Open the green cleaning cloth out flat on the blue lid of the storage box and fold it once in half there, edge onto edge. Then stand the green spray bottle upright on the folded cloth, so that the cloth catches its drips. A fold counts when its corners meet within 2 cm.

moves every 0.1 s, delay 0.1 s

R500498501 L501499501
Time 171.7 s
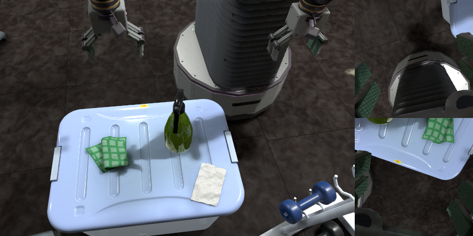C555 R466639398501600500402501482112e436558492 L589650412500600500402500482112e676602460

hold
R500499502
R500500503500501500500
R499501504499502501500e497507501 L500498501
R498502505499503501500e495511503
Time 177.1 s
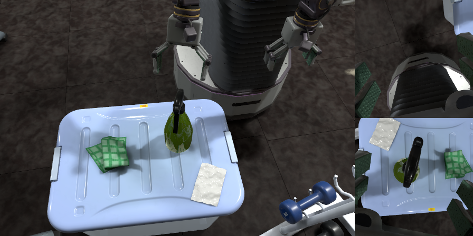C555 R509648389492591458402500518112e440624477 L589660412500600500402500482112e676613460

R501521492500498500460
R500525491500497500460
R500523491499497500462
R500522492499498500500
R499520492500498500500
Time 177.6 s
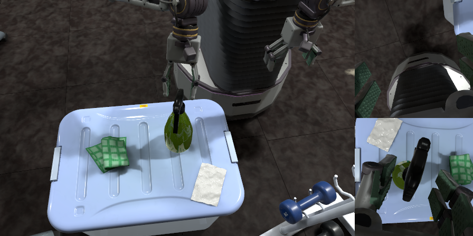C555 R509659385494591458401500514060e441627478 L589660412500600500402500482112e676613460

R499519493500499500500
R499516493
R500508496
hold
hold
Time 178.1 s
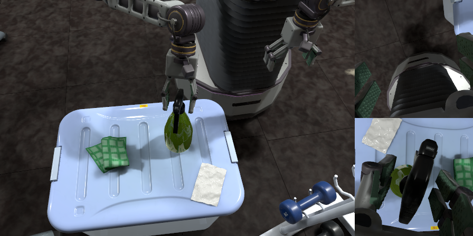C555 R508669381495591458401500512060e442630478 L589660412500600500402500482112e676613460

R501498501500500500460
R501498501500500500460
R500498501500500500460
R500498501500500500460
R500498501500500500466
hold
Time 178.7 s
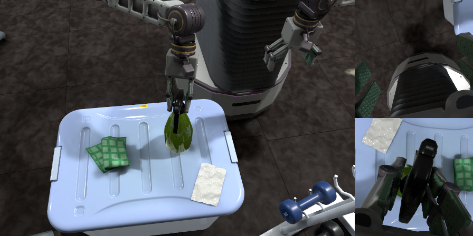C555 R508669381495591458401500512034e442630478 L589660412500600500402500482112e676613460

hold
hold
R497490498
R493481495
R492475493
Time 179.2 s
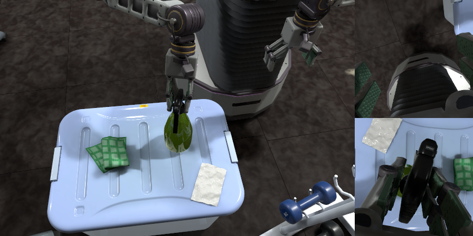C555 R507668380495591459401500512034e442630477 L589660412500600500402500482112e676613460

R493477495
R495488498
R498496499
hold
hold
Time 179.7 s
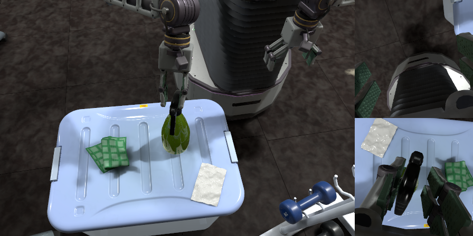C555 R504660378495591458401500512036e442628476 L589660412500600500402500482112e676613460

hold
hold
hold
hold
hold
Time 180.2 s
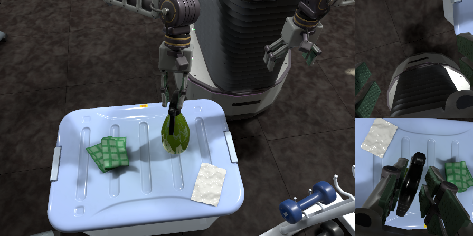C555 R504660378495591458401500512023e442628476 L589660412500600500402500482112e676613460

R488496487
R475493473
R469491468
R470489469
R471488470
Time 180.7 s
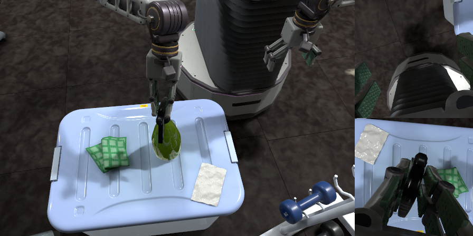C555 R495659368495591459401500512022e443628474 L589660412500600500402500482112e676613460

R471488470
R470490471
R469492472
R466495475e507495489
R463497479
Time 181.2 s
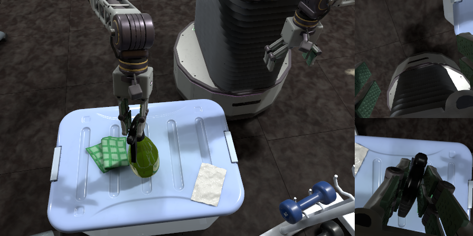C555 R480656353495591459401500512022e448628467 L589660412500600500402500482112e676613460

R461497481
R461498481
R461499481
R462499482
R465500483
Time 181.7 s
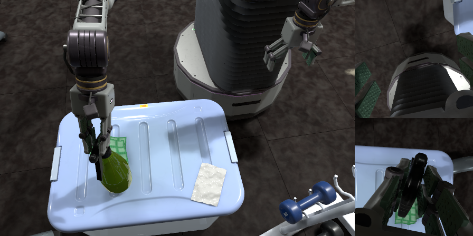C555 R459657340495591459401500512022e452625462 L589660412500600500402500482112e676613460

R469501486
R480504491
R491507497
R498511500
R498518500
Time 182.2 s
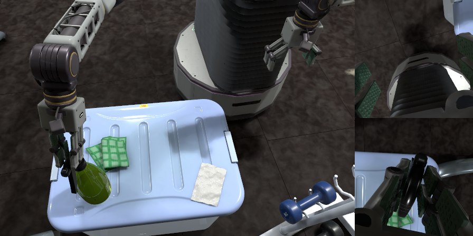C555 R443660332495591459401500512022e456623456 L589660412500600500402500482112e677613460

R498525500
R498530501
R499532501
hold
hold
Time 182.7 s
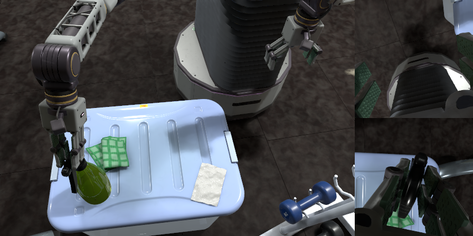C555 R444661333495590457401501512023e457624456 L589660412500600500402500482112e676613460

hold
R498517501
R499511501
R499506500
R500503501500500500538
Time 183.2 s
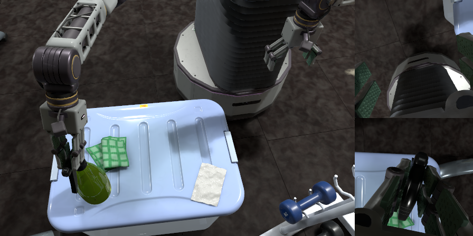C555 R444662332495591458401500512022e457624456 L589660412500600500402500482112e676613460

R500502502
hold
hold
hold
hold
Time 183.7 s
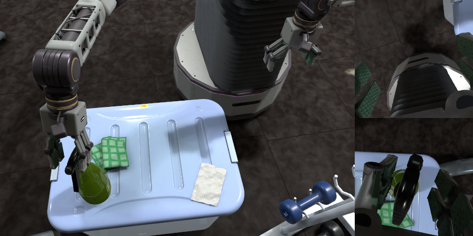C555 R443664332495591458401501512060e456625456 L589660412500600500402500482112e676613460

hold
hold
R502484507 L489508501496506502496
R503473514 L478516501491512504492
R504477521 L474519502489514504500
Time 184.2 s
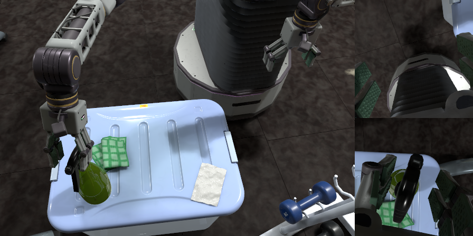C555 R444661333495591458401501512060e455624457 L587662412499600498401498485112e676613460

R506490526502499500500e482497520 L474519502490514504495
R509505533503497500500e479500525 L473519502490514504500
R512518539503496500500e477502532 L474519501489514505496
R513526541503496500500 L474519501489514505500
R512528541503496500500 L474518502490514504495
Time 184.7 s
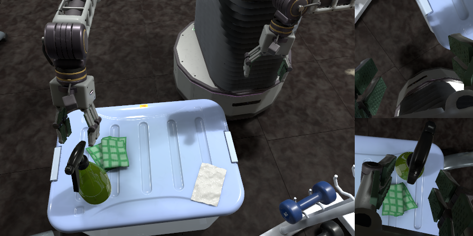C555 R447658347496591460400500510060e443623472 L574672412490598482401492510098e673619460

R511531538504496499500 L474519502490514504500
R510534535505495499500 L474518501489514505496
R509538533507493499500 L474518501490514505500
R508540530508492499500 L473518502490514505496e491510500
R507542527508491500500 L473519502489514505500
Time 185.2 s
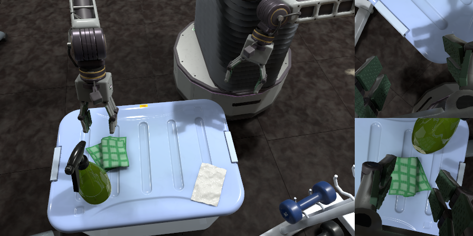C555 R454678369500594467400500500060e434618487 L558684412474591468409489540087e669626460

R507544524508490500500 L474519502489514505496
R507544523508491499500 L474518502490514504500
R506541522508492499500 L474518502490514504496
R503524514505495500500 L474518502489514505500
R502506505 L474518502489514505496e488512502
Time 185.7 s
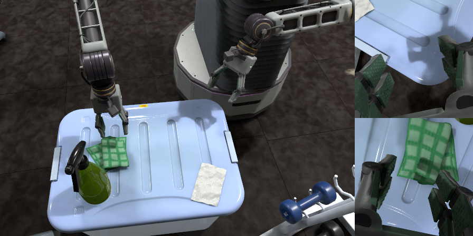C555 R457703382505598482401502483060e434622489 L543695413458581460424493565074e663632461

L474518502490514505500e486510501
R500498501 L476516502491513505500e486512502
L486510502494508503500e491509502
L496502501e496502500
hold
